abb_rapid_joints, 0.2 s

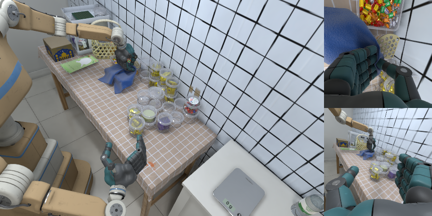R joints 35 13 41 103 -94 -29, 563 -45 227, -5 100 0, 97 4 25, 119, tips 0 -74 180, 43 71 184, 14 71 184, -14 71 184, -43 71 184. L joints 4 57 79 -137 70 41, 464 681 128, 26 26 -93, 65 66 37, 0, tips 0 9 176, 43 -14 183, 14 -14 183, -14 -14 183, -43 -14 183. Torso joints 600. Camera 654 -508 990, 5 68 -73, 99 6 13
T_ROB_R: MoveAbsJ [35.2,13.3,41.2,103.4,-93.7,-28.9], vmax, fine, tool0;
T_ROB_R: g_MoveTo 118.9;
T_ROB_R: Set_thumb [0.0,-73.6,180.3];
T_ROB_R: Set_index [42.7,71.0,183.7];
T_ROB_R: Set_middle [14.2,71.0,183.7];
T_ROB_R: Set_ring [-14.2,71.0,183.7];
T_ROB_R: Set_little [-42.7,71.0,183.7];
T_ROB_L: MoveAbsJ [3.5,56.8,79.4,-137.3,69.7,40.6], vmax, fine, tool0;
T_ROB_L: g_MoveTo 0.0;
T_ROB_L: Set_thumb [0.0,9.2,175.9];
T_ROB_L: Set_index [42.7,-14.2,182.6];
T_ROB_L: Set_middle [14.2,-14.2,182.6];
T_ROB_L: Set_ring [-14.2,-14.3,182.6];
T_ROB_L: Set_little [-42.7,-14.2,182.6];
Set_torso [599.9];

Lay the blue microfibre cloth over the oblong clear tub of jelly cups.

T_ROB_R: g_MoveTo 119.9;
T_ROB_R: Set_thumb [0.0,-74.2,180.2];
T_ROB_R: Set_index [42.7,71.7,183.6];
T_ROB_R: Set_middle [14.2,71.4,183.7];
T_ROB_R: Set_ring [-14.2,71.4,183.7];
T_ROB_R: Set_little [-42.7,71.7,183.6];
T_ROB_L: MoveAbsJ [4.0,56.7,78.6,-136.8,69.9,39.8], vmax, fine, tool0;
T_ROB_L: Set_thumb [0.0,-3.3,170.2];
T_ROB_L: Set_index [42.7,-7.3,180.2];
T_ROB_L: Set_middle [14.2,-6.3,179.6];
T_ROB_L: Set_ring [-14.2,-6.3,179.6];
T_ROB_L: Set_little [-42.7,-6.2,179.6];
